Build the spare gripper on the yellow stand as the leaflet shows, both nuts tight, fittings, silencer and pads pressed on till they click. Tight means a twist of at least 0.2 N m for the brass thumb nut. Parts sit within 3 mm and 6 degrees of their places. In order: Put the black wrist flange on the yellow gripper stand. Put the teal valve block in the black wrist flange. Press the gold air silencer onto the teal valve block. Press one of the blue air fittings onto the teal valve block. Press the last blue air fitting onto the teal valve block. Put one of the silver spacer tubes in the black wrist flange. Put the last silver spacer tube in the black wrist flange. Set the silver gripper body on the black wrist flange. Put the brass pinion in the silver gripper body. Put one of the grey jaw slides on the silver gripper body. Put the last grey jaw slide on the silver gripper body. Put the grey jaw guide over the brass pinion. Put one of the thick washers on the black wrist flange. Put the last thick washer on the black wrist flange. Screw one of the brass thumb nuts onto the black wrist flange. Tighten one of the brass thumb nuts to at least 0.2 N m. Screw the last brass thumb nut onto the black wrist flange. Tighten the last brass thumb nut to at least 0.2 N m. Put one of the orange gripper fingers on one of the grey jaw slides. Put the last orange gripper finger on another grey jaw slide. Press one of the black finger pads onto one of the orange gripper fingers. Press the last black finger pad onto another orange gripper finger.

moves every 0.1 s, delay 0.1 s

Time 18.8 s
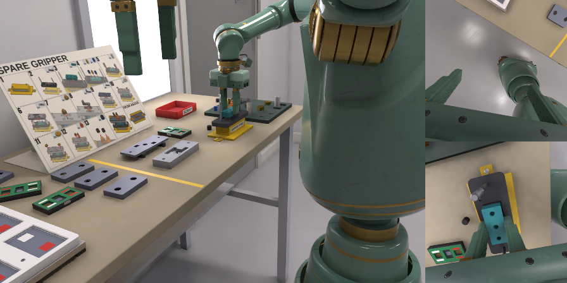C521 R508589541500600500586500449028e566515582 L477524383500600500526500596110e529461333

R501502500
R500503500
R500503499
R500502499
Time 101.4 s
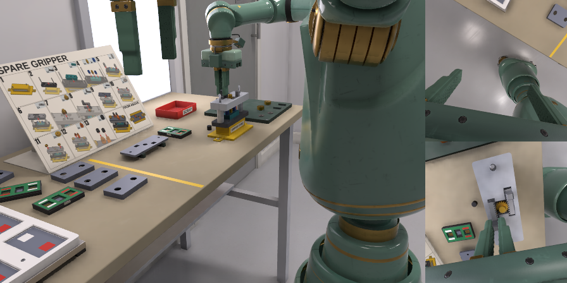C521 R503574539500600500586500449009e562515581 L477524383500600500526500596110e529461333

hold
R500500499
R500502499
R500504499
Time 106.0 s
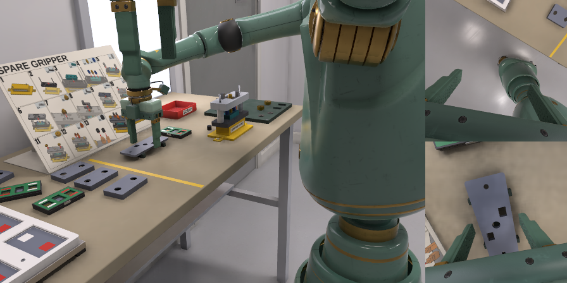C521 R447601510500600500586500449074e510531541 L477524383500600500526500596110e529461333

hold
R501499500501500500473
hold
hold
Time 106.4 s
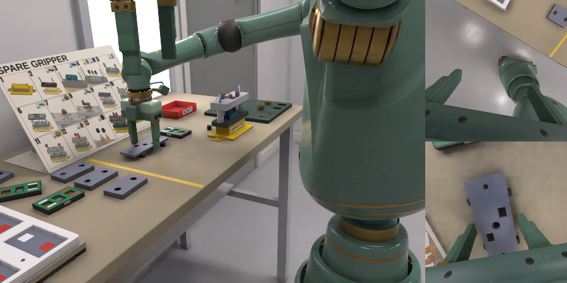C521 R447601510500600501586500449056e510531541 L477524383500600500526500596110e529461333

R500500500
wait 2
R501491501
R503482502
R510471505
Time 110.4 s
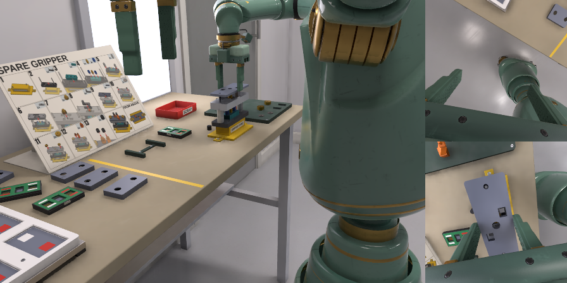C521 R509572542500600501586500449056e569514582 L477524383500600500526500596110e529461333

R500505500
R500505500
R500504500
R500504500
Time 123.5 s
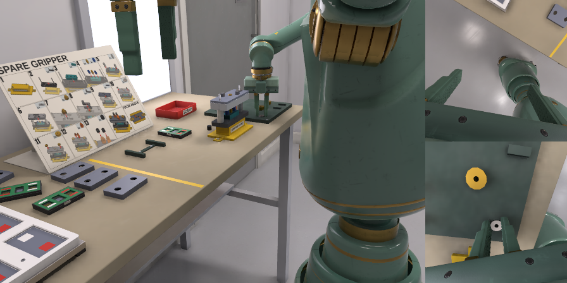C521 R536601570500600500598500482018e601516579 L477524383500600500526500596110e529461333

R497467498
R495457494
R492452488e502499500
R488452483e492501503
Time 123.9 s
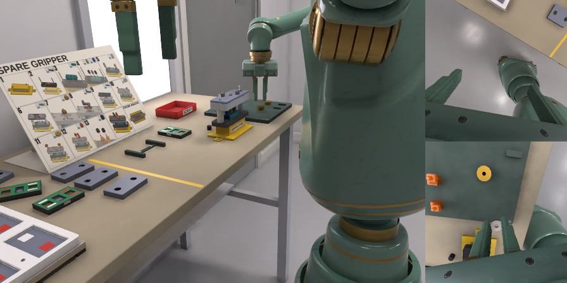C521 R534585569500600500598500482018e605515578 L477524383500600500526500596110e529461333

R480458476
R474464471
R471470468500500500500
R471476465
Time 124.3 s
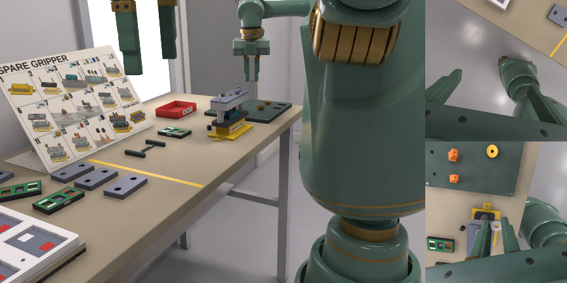C521 R524566556500600501598500482018e591514582 L477524383500600500526500596110e529461333

R468483463
R465489462e442490502
R464496463
R467501465
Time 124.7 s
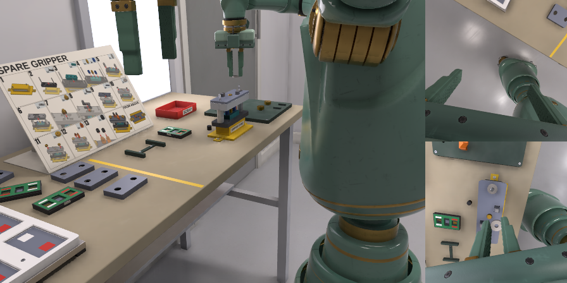C521 R511561541500600501598500482018e573511583 L477524383500600500526500596110e529461333

R475506470
R482509478
R490511488
R497511496
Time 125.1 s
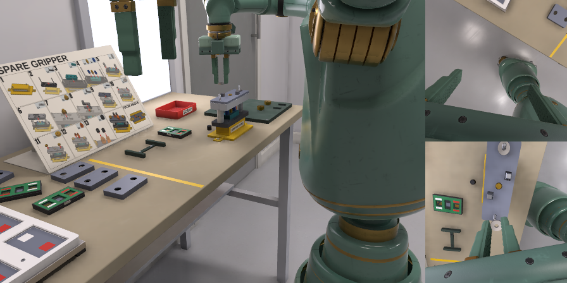C521 R502564529500600501598500482018e554511579 L477524383500600500526500596110e529461333

R500510500500500500500
R500509501
R499505501
hold
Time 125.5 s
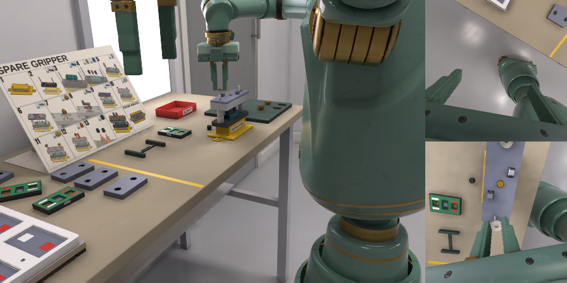C521 R501568529500600501598500482018e553513579 L477524383500600500526500596110e529461333

hold
hold
R500500500
R500502500
R501503500
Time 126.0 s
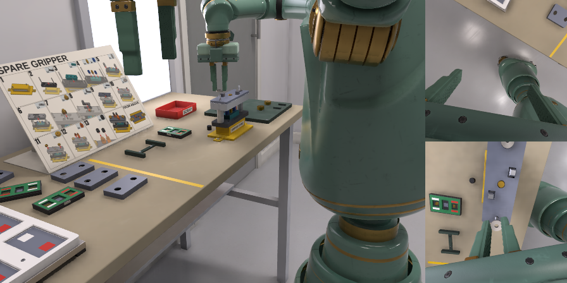C521 R501569529500600501598500482018e553513579 L477524383500600500526500596110e529461333

R501502500
R501502501
R500503501
R500504500
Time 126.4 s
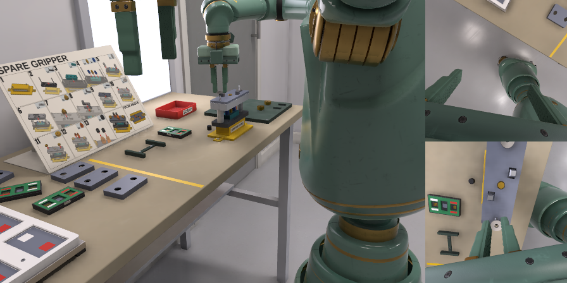C521 R501570529500600501598500482018e553514579 L477524383500600500526500596110e529461333

R500504500
R501504500
R501505499
R501506499
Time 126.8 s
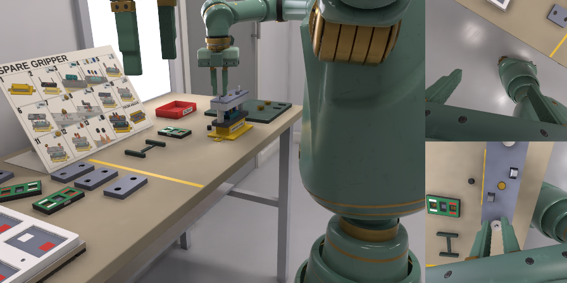C521 R501572529500600501598500482018e553515579 L477524383500600500526500596110e529461333

R501506500
R500505500
R500505500
R500504500
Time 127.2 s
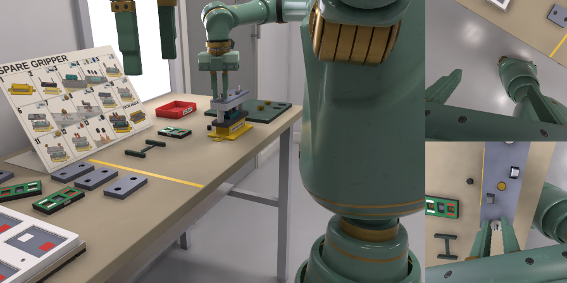C521 R501574529500600501598500482018e553516579 L477524383500600500526500596110e529461333

hold
R501500501
hold
hold
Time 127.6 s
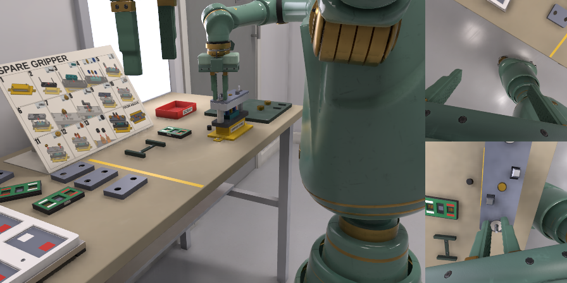C521 R501575529500600501598500482018e553516579 L477524383500600500526500596110e529461333

R501500500500500500515
R501500500500500500508
hold
R500500500
hold
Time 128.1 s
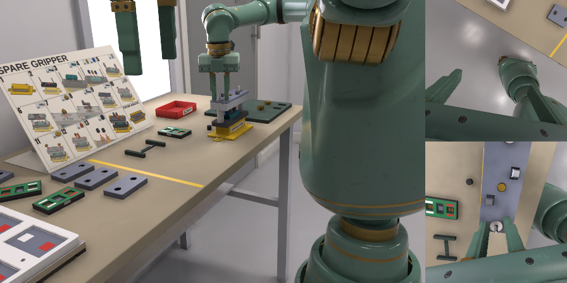C521 R501575529500600500598500482026e553516579 L477524383500600500526500596110e529461333

hold
R501491501
R503481503
R510474512
R518471523
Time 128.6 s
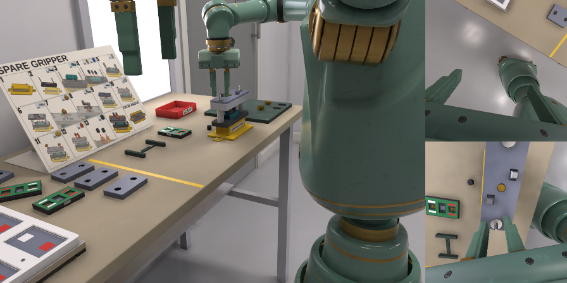C521 R502571530500600501598500482026e554514579 L477524383500600500526500596110e529461333

R525479536
R529491544500500500513
R530501547
R530508547
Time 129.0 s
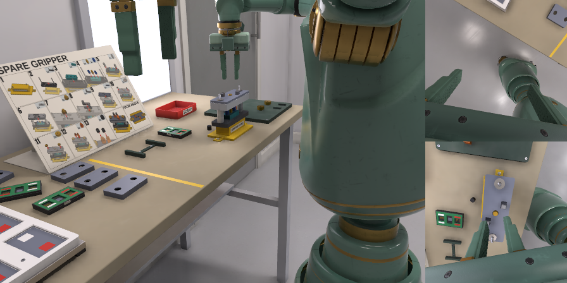C521 R511563545499600500598501482028e573512583 L477524383500600500526500596110e529461333

R530514544
R529517541
R529519541
R529522542
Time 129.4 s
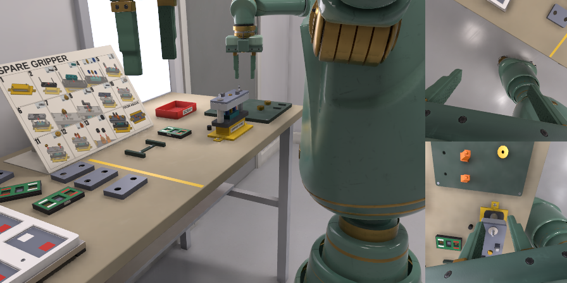C521 R525569567499600500598501482039e598514580 L477524383500600500526500596110e529461333

R526527541e526503492
R523531539e517505494
R519534532
R516535524
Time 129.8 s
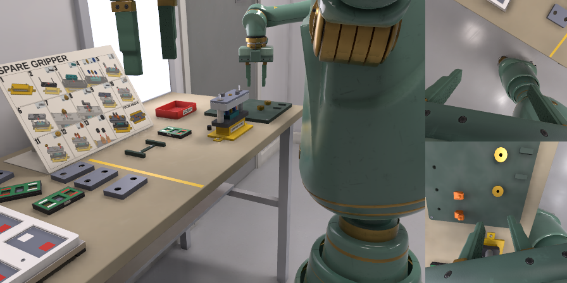C521 R535582584500600500598500482039e607516577 L477524383500600500526500596110e529461333

R511529514
R505520505
R501510500500501500500
hold
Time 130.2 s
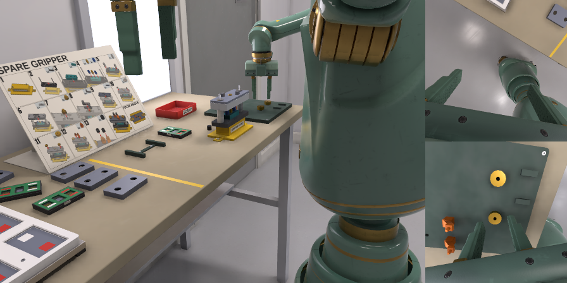C521 R539593590500600500598500482039e607516577 L477524383500600500526500596110e529461333

hold
hold
R499506499
R498513499
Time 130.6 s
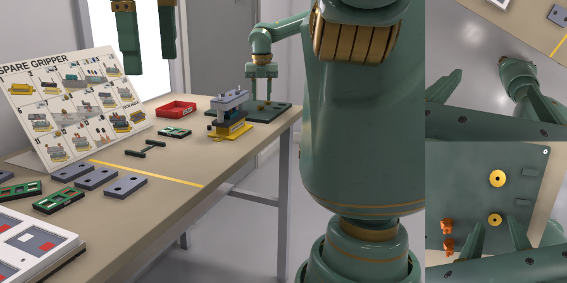C521 R538594589500600500598500481039e606516578 L477524383500600500526500596110e529461333

R498514500
R499511500
R500508499
R500506499
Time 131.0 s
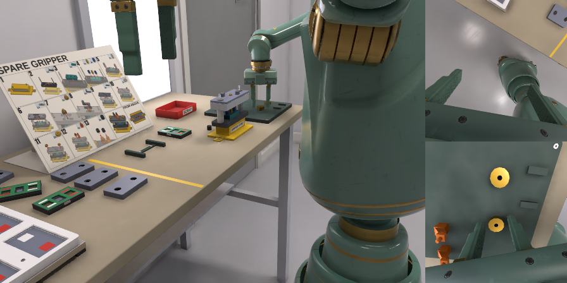C521 R538600589500600500598500481039e604516578 L477524383500600500526500596110e529461333

R500504499
hold
hold
R500499500500500500478
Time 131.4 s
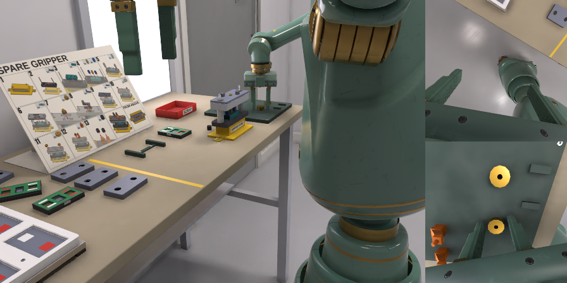C521 R538601589500600500598500481039e603516579 L477524383500600500526500596110e529461333

hold
hold
hold
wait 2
R499491499
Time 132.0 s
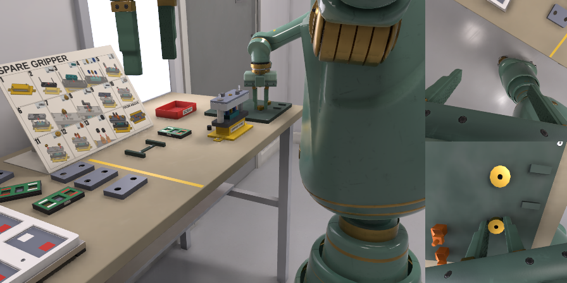C521 R538601589500600500598500481025e603516579 L477524383500600500526500596110e529461333

R497480497500498500500
R492468489500492500500
R486460481500486500500
R482459473500483500500
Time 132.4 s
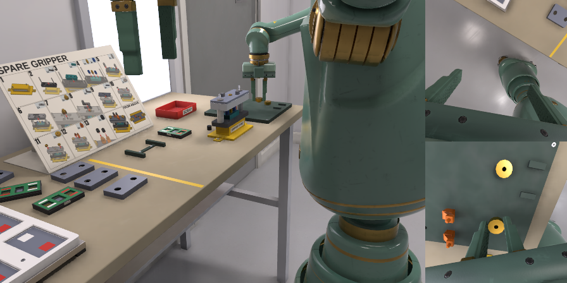C521 R534588584499600500600501493025e605515578 L477524383500600500526500596110e529461333

R480462468500483500500
R478466466500482499500
R477469466500481499500
R477472466500481500500
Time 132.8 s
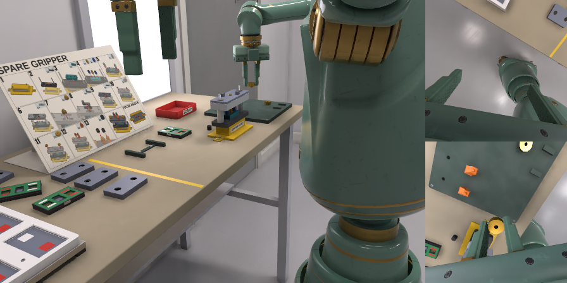C521 R527574572500600501599500516025e600514580 L477524383500600500526500596110e529461333

R478475466500481500500
R481481469500482500500
R484488475499484500500
R491497485499490500500
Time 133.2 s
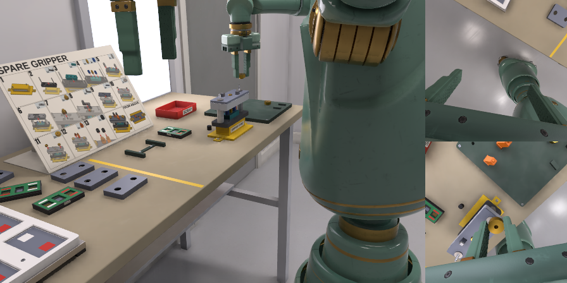C521 R517564556500600501589500545025e585513583 L477524383500600500526500596110e529461333

R497505493500496500500
R500509498
R500508499
R500504500
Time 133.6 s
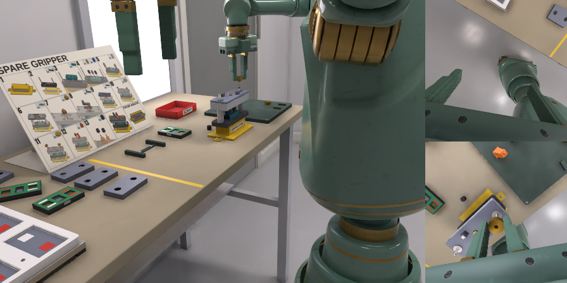C521 R516567554500600501587500549025e583514583 L477524383500600500526500596110e529461333

hold
R501500500
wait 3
R500500500
R500501501
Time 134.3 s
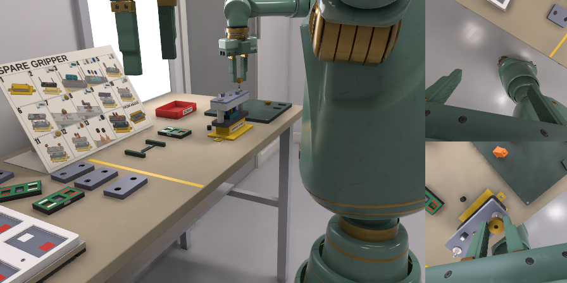C521 R516568554500600501587500549025e583514583 L477524383500600500526500596110e529461333

R501503501
R501503501
R501503500
R500503500
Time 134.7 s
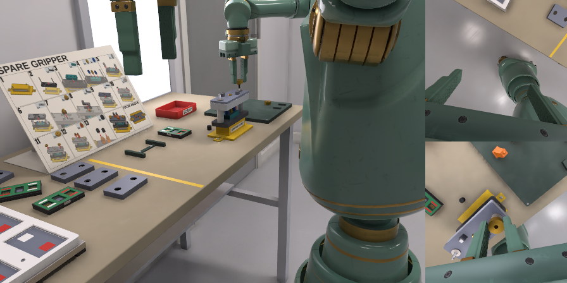C521 R516569555500600501587500548025e583514583 L477524383500600500526500596110e529461333

R500503500
R500504500
R500504499
R500504499
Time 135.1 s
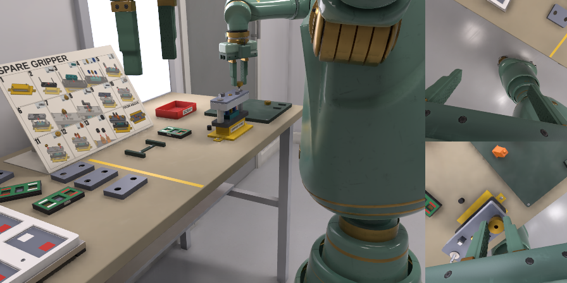C521 R517571555500600501587500549025e583515583 L477524383500600500526500596110e529461333

R500504500
R501504500
R501503500
hold
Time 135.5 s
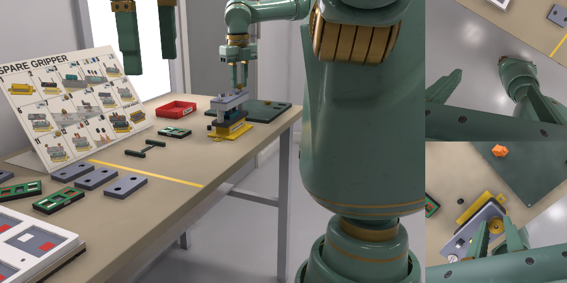C521 R517572555500600501587500548025e583515583 L477524383500600500526500596110e529461333

R500501499499499500500
hold
hold
R500501500500525500500
R500501500500549500500
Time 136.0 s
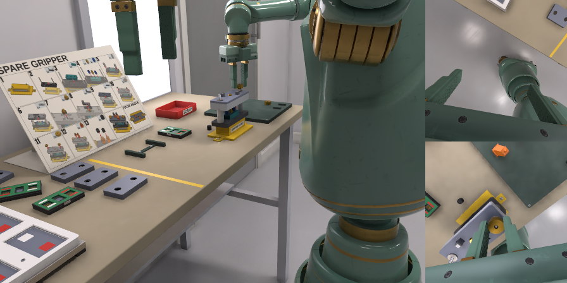C521 R517572555500600501590500545025e583515583 L477524383500600500526500596110e529461333

R500501500500557500500
R500501500500558500500
R500501500500559500500
R500501500500559500500
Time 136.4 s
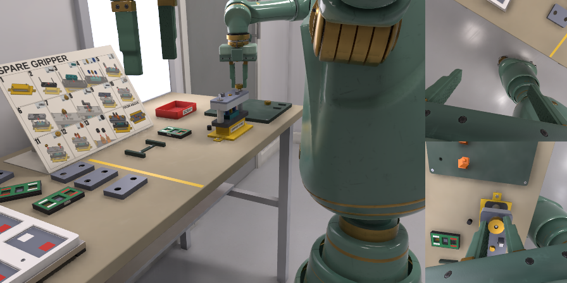C521 R517572555500600501596500471025e583515583 L477524383500600500526500596110e529461333

R500501500500559500500
R500501500500559500500
R500501500500558500500
R500501500500558500500
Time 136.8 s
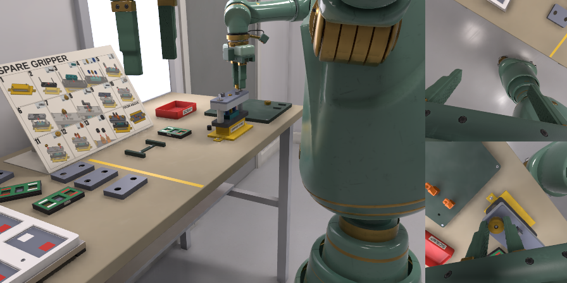C521 R517573555501600500527500404025e583516583 L477524383500600500526500596110e529461333

R500501500500559500500
R500501500500559500500
R500501500500559500500
R500501500500559500500e501497501
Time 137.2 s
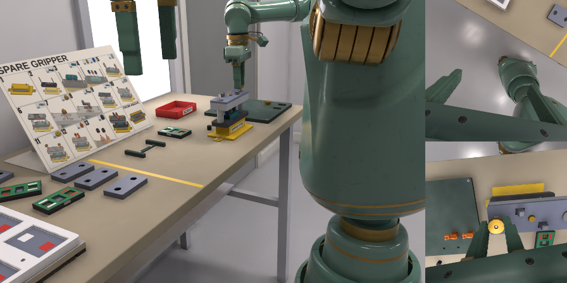C521 R517573555500600499452500412025e584516583 L477524383500600500526500596110e529461333

R500501500500558500500
R500501500500558500500
R500501500500558500500
R500501500500558500500
